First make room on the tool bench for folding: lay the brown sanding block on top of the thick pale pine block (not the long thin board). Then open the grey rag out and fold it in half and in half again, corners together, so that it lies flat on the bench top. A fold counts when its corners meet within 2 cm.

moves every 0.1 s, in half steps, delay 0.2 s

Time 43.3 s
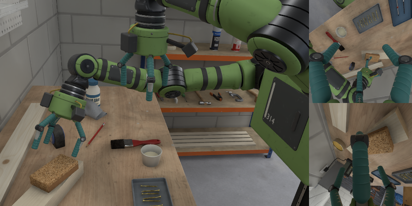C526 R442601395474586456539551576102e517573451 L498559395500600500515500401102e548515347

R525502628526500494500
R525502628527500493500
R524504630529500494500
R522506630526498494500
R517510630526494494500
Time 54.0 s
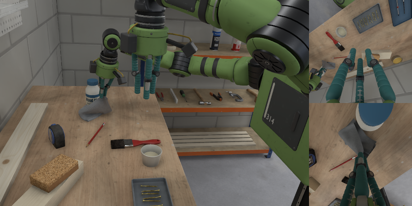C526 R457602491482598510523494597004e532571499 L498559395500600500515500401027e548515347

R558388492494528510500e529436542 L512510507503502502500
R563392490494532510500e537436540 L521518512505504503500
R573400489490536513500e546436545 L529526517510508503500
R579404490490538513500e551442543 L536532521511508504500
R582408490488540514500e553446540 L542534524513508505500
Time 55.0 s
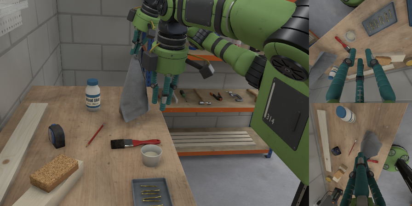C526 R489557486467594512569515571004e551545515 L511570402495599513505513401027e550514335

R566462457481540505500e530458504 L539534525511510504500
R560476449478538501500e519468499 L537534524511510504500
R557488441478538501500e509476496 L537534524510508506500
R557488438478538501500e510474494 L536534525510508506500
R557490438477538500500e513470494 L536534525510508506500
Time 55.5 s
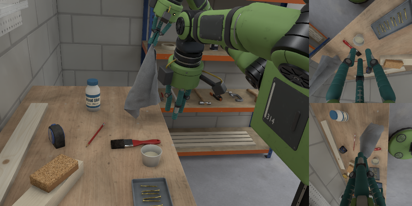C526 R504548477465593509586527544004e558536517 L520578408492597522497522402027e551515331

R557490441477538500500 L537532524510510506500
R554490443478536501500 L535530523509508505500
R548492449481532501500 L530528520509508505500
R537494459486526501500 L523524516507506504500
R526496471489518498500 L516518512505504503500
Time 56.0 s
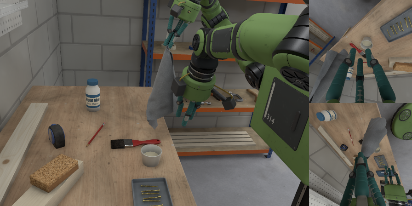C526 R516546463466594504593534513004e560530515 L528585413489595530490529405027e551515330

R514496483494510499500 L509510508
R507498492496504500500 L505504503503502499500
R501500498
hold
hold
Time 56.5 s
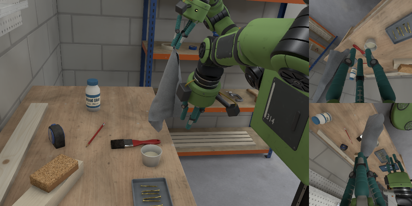C526 R520545459466594502594534503004e560529514 L530588415489594533488531406027e550516330

hold
hold
hold
hold
hold
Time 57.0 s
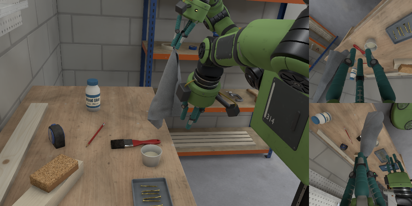C526 R520545459466594502594534503004e560529514 L530588415489594533488531406027e550516330

hold
hold
hold
hold
hold
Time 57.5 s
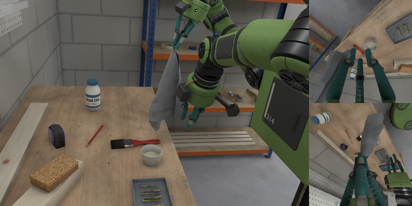C526 R520546459466594502594534503004e560529514 L530588415489594533488531406027e550516330

hold
hold
hold
hold
hold
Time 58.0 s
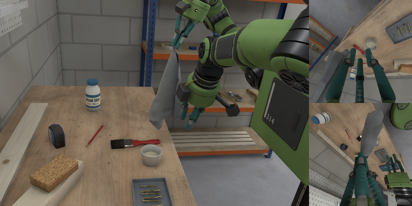C526 R520546459466594502594534503004e560529514 L530588415489594533488531406027e550516330

hold
hold
hold
hold
hold
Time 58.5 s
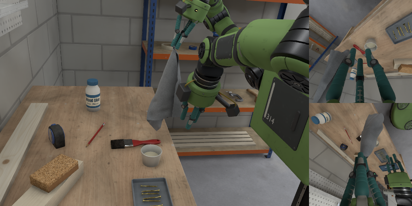C526 R520546459466594502594534503004e560529514 L530588415489594533488531406027e550516330

hold
hold
hold
hold
hold
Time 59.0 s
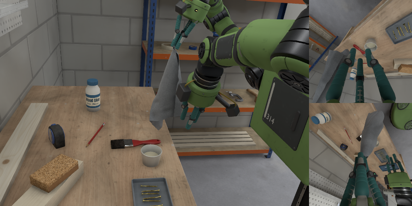C526 R520546459466594502594534503004e560529514 L530588415489594533488531406027e550516330

hold
hold
hold
hold
hold
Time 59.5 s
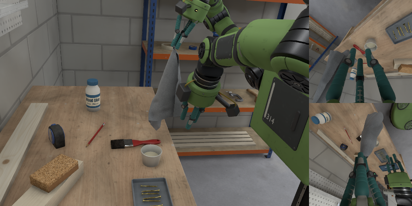C526 R520546459466594502594534503004e560529514 L530588415489594533488531406027e550516330

hold
hold
hold
hold
hold
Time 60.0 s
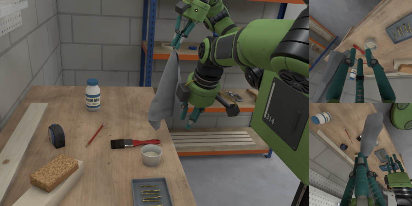C526 R520546459466594502594534503004e560529514 L530588415489594533488531406027e550516330

hold
hold
hold
hold
hold
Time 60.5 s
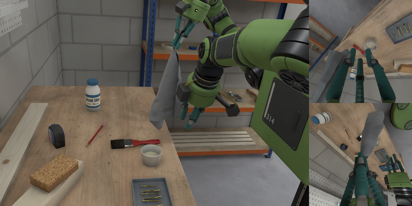C526 R520546459466594502594534503004e560529514 L530588415489594533488531406027e550516330

hold
hold
hold
hold
R495518501501500498500 L501502505501492498500
R489538503501500494500 L501506510503482495500
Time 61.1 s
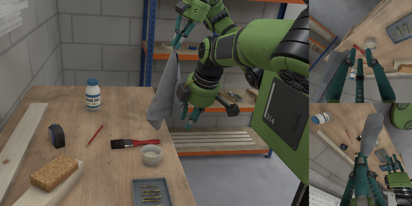C526 R520546459466594502594534503004e560529514 L530588415489594533488531406027e550516330

R484558504502500492500 L502510513505474491500
R480566507503500490500 L503510515508470491500
R478570506503500490500 L503510515508468491500e507486516
R478570506503500490500 L504510516509468489500e508484518
R477570508501500491500 L503512518509466489500e507486520
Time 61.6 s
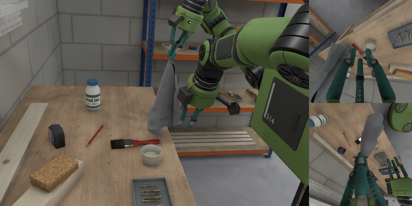C526 R516557460472596504596528504004e558534516 L531590417488593534507535407027e551514333

R472570512501500491500 L502514520509466489500
R465570517501500491500 L501516522509468489500
R458568520501498491500 L500518523509468489500
R456568521501498491500e494520503 L499518522509468489500
R453568521501498491500 L499518522509468489500
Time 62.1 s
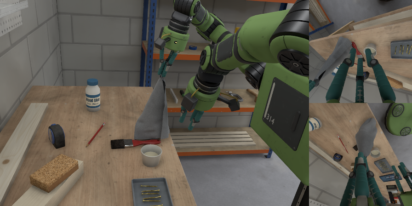C526 R509573463479598505598521504004e556540517 L531593422487592537534540415027e552512338

R455568522501498491500 L499518525510468487500
R452568523501498491500 L499518525508468486500
R451568525500498493500 L498518527508468486500
R449568524500496493500 L497518526507468488500
R451566525500494493500 L497518526509468489500
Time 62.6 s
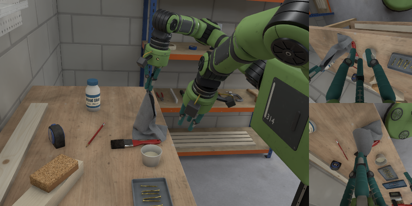C526 R498589468487599505599513506004e553545517 L531597427487591540558540429027e552511345

R448562526500492493500 L496518528510468487500
R448560526498492492500 L493516528508470486500
R444558525497490494500 L492516530508470486500
R443558527497490494500e471508479 L492516530508468486500e505500542
R445558528497490494500 L492516530508468486500e507498543
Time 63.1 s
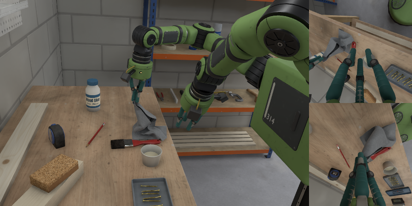C526 R487603474493600503599506512004e547548514 L530601434486590542578537449027e552511353

R447556527498490492500 L493514528508470486500
R448554526500490493500 L493514528507472488500
R456546521499492495500 L493512524506476490500
R463536516499494497500 L493510519505480491500
L497506510503488495500
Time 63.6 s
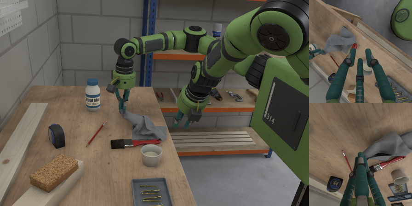C526 R475616480500600501598500519004e539551507 L528605440485589544591530470027e553511362

R491506504
hold
R500500500
hold
hold
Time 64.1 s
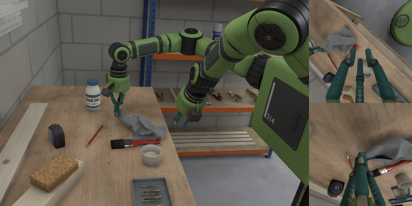C526 R472618481500600500598500521004e537552505 L528605442485588544593528475027e553512364

R500492521500492500500
R500482539498484499500
R502474557498478499500
R503474559498476499500
R500478556500478500500
R499482546500480500500
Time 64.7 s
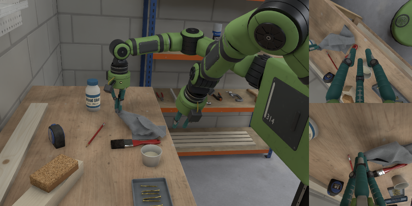C526 R472615488500600500595500530004e540552508 L528605442485588544593528475027e553512364

R498488527
R499494513
R501498503
hold
hold
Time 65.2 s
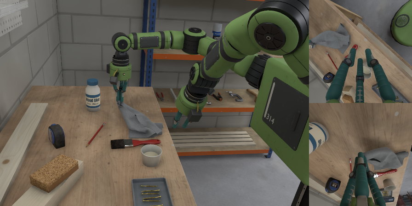C526 R472612496500600499592500540004e541552509 L528605442485588544593528475027e553512364

hold
Le490510490
Le476522477
Le466534467
L500500500e461542464
Le459548463
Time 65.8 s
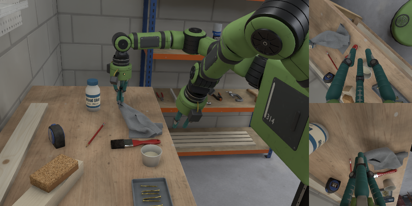C526 R472612496500600499592500540004e541552509 L528605442485589544593528475027e550515361

Le458556462
Le458564462
Le459572463
Le462578469
Le465586473
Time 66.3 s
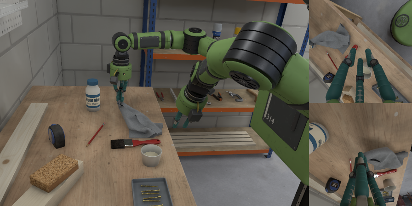C526 R472612496500600499592500540004e541552509 L528605442485588544593528475027e540528352

Le469590478
Le474592481
L494504510500498500500e482578499
L481512528503496499500e489558519
L467522553505494499500e495540545
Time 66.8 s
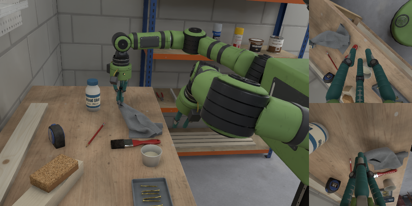C526 R472612496500600500592500540004e541552509 L528605442485588544593528476027e534547347

L454532571506490497500
L447538583507488495500
L444542588509488496500
L447548583508490498500
L456556572505492499500
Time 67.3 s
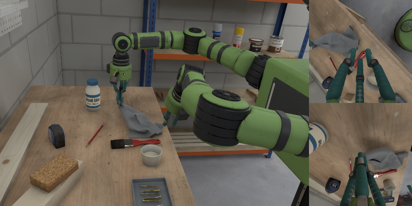C526 R472612496500600500592500540004e541552509 L518612457484587547595526484027e534557361

L467560557
L476556542e518558549
L485540526e514558527
L493522512e509540508
Le504520500
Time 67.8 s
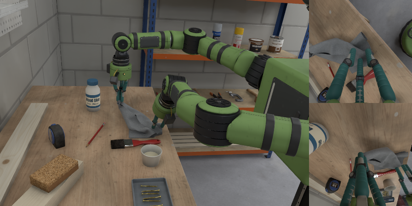C526 R472612496500600500592500540004e541552509 L510624469484586548596525487027e537569374

L500500500502500501500
L500500500
hold
hold
L500502500
L500508500
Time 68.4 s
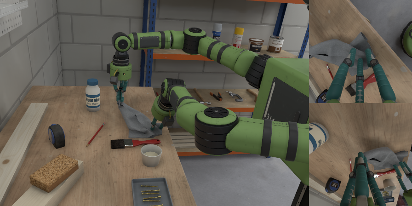C526 R472612496500600499592500540004e541552509 L510625470483586549596526488027e538572375

L500512500e503516499
L500514500e503520502
L500514500e504522500
L500512500e504520500
L500512500e504520500
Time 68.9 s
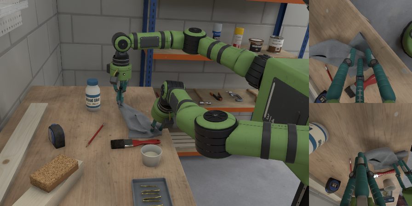C526 R472612496500600499592500540004e541552509 L510628470483586549596526488027e538575375

L500510500e504518500
hold
hold
hold
L500506500500500500490
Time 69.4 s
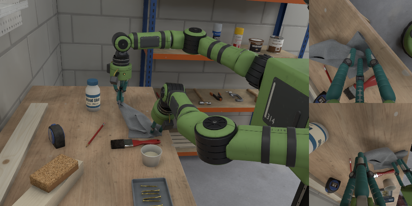C526 R472612496500600500592500540004e541552509 L510629470483585549596526488026e539578375

L500508500500500500490
L500508500500500500490
L500506500500500500492e502510501
L498506499498498499492
L497504501498498499495e505514503
hold
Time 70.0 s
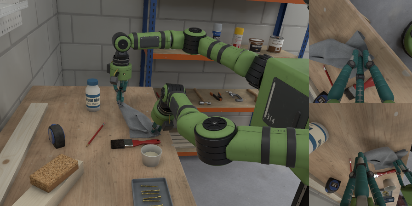C526 R472612496500600500592500540004e541552509 L510630470483585549596526488007e539579375

L500502500500500500500
L500502500
hold
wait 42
L509478508508504502500
L519454515518508506500
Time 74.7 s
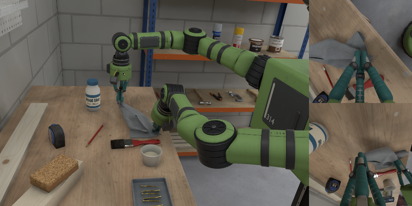C526 R472612496500600500592500540004e541552509 L510630470483586549596526488004e540580375

L532440532526512508500
L540448546528516512500
L547474562530518513500
L547498566527520513500
L541518556524516511500
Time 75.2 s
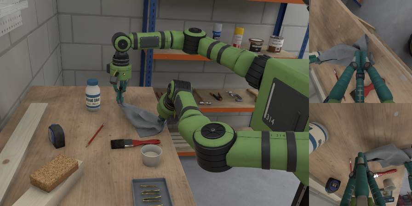C526 R472612496500600500592500540004e541552509 L517620477483575564593535485004e539581372

L533522542520512509500
L519518523513508505500
L508508509
hold
hold
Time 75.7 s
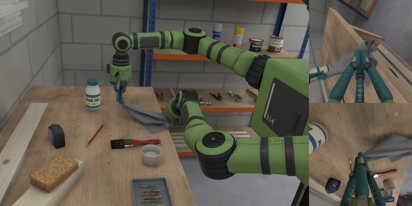C526 R472612496500600500592500540004e541552509 L523623486485564575589543482004e541587374

hold
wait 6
R507492504499508502500 L504492498497502501500
R517482507496518502500 L507482492495502504500
R528470512494528503500e537488528 L510468487493504505500
R534464513493536505500 L512462484492506507500
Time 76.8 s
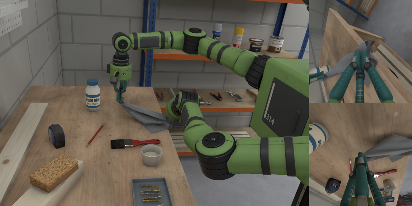C526 R473612496500600499593500538004e543552511 L523623486485565575588543481004e541586374

R538462515490540506500 L512458484492508507500
R539462516490542506500 L512458484492508507500
R539460516491542504500 L512456484490506506500
R539460516491542504500 L513456482490506506500
R539460516491542504500 L513456482489506507500
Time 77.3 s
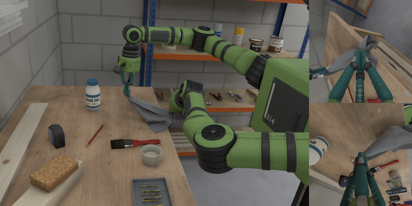C526 R481604499494600493599506509004e553551518 L526614482485568571585546474004e538579372

R538460518489542503500 L513456482491508508500
R540460519489540503500 L512456484491508508500
R542462520487540502500 L510456483492508507500
R546464520487540502500 L510456483492508507500
R548466521486540501500 L510454483492510507500
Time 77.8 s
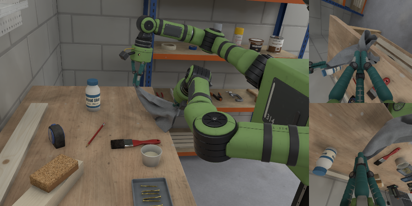C526 R490594503488599488597509476004e565554524 L529604478485573567581548466004e536571371

R547466523484540500500 L512454484492510507500
R549466524485540498500 L509454484493510508500
R549466524485540498500 L509456484493510508500
R549466524485540498500 L509454484493510508500
R547466523485540498500 L510454483492510507500
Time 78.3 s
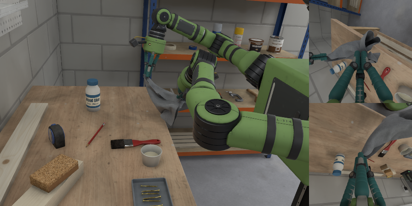C526 R501586508482597482584505446004e575560528 L531594474485576563575550457004e535563369

R549466524485540498500 L510454483492510507500
R549470524485540498500 L509458484493510508500
R551474523485540498500 L508460486493510508500
R552480521483540497500 L505466487493510508500
R553484519481538496500 L504468486493510508500
